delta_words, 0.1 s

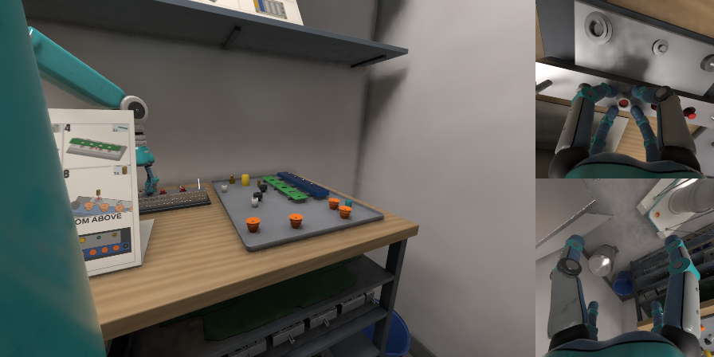R 401 71 7, 0 100 0, -64 0 77, 126, tips 0 -73 123, 72 0 123, 0 72 123, -72 0 123. L -353 181 536, 0 100 0, 12 0 99, 31, tips 0 22 123, 22 0 123, 0 -22 124, -22 0 123. Base. Head 50 15. Camera 1118, 0 26 97, 100 0 0

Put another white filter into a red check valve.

R right 0 tipaway 0t500500500i500500500m500500500 L up 4 close 1t500500500i500500500m500501500r500500500 B500500500
